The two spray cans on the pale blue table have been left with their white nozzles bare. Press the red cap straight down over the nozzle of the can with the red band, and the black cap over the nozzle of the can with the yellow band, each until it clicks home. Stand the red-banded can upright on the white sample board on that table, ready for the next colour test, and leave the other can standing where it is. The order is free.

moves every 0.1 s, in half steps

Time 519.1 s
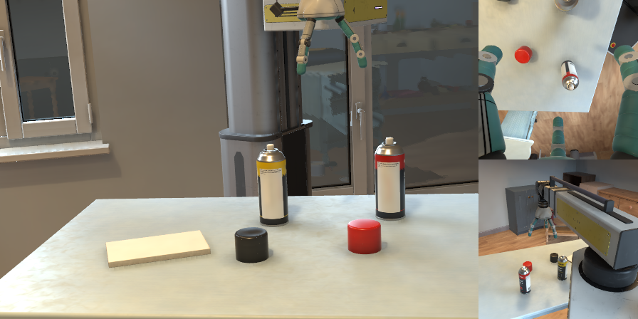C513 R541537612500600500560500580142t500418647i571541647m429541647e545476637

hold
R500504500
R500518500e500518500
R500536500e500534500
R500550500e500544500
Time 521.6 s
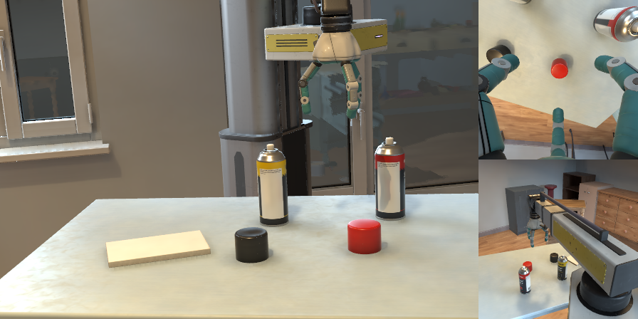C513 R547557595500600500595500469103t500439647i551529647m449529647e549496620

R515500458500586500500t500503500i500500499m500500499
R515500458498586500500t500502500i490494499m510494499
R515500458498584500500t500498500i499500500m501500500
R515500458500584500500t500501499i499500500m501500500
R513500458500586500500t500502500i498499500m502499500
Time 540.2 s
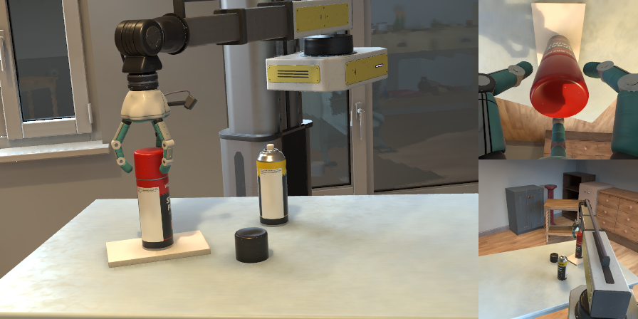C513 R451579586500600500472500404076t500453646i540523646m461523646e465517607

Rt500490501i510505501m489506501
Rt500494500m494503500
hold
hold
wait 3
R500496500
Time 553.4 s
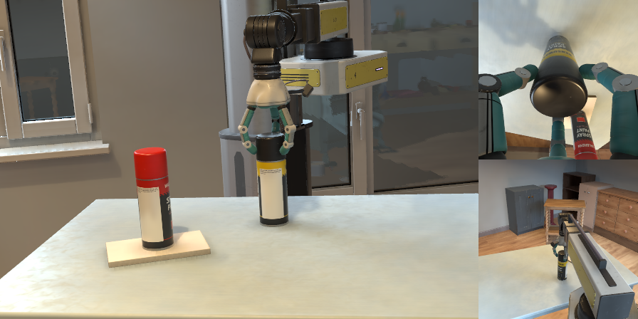C513 R513582621500600500472500404058t500464645i532519645m467519645e522520645

hold
Rm530482487
hold
hold
R500502498
R500494498e500492500
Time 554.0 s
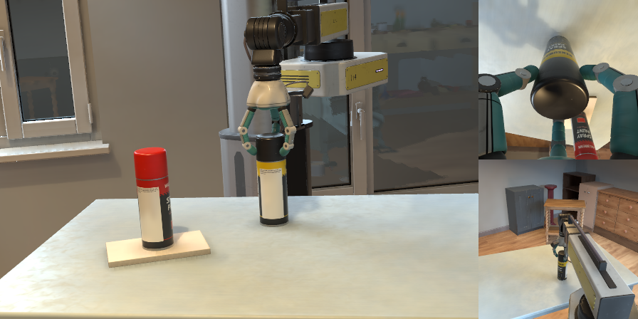C513 R513582622499600500472499404058t500464645i532520645m467520645e522521645

R500486498e500484500
R500482498e500482500
hold
hold
hold
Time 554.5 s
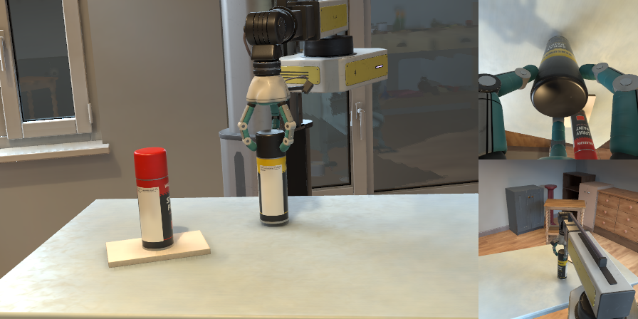C513 R513579621500600500472500404059t500464645i533519646m467519645e522518645

hold
hold
R500502500
R500510500e500510500
R500514502e500516500
R500510500e500512500
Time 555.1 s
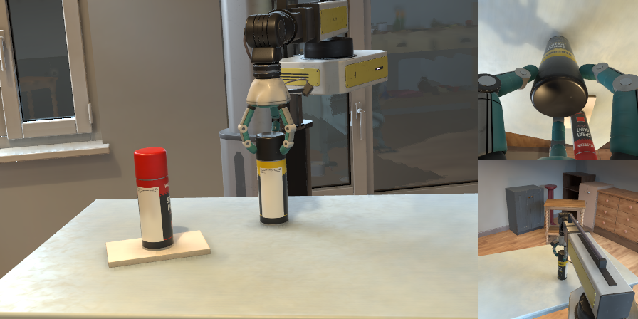C513 R513581621500600500472500404059t500464645i533519646m467519645e522520645

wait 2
Rt500519494i476486491m524486491
Rt500507499i490494498m510494498
Rt500499500i500500501m500500501
Ri501500500m499500500
hold
Rt500500499i500500499m500500499
Rt500498500i502501500m499501500
R500500500t500493500i506504500m495503500
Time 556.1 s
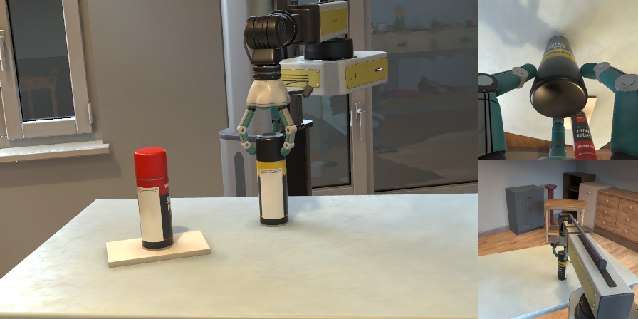C513 R513582621500600500472500404064t500461645i535520646m465520645e522520645

Rt500488501i509505501m490506501
Rt500487501i510506501m489506501
Rt500491501i508504501
hold
Rm498501500
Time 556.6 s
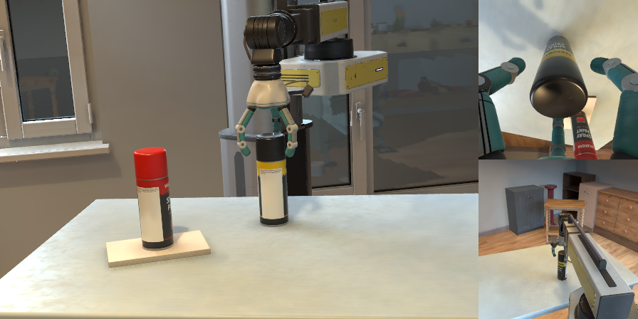C513 R513582621500600500472500404091t500446647i546527647m453527646e522520645

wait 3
R500498500
R500486500e500486500
R500470500e500470500
R502454500e500458500
R502444500e500454500
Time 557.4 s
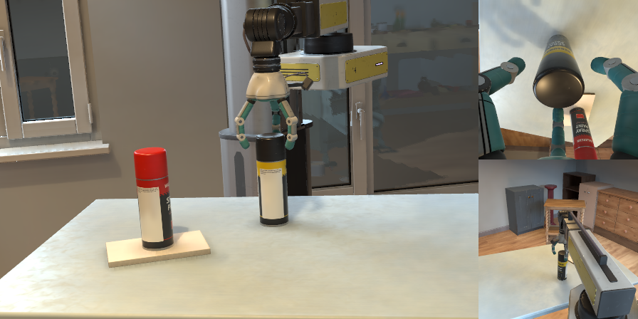C513 R513576621500600500472500404093t500446647i547527647m453527646e522515645

R500442500e500454500
R500440500e498454500
R500440500e498454500
R500440500e498454500
R500444500e498454500
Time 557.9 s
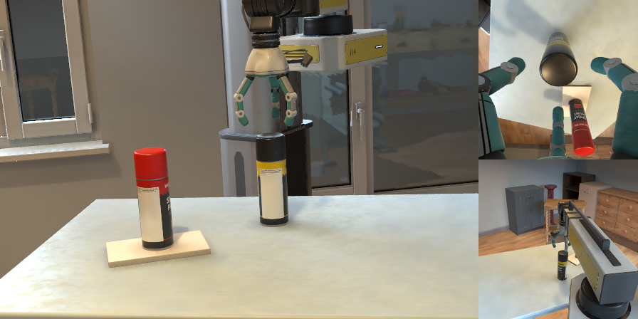C513 R513564621500600500472500404093t500446647i547527647m453527646e522502645

R500454500e498454500
R500472500e498472500
hold
hold
hold
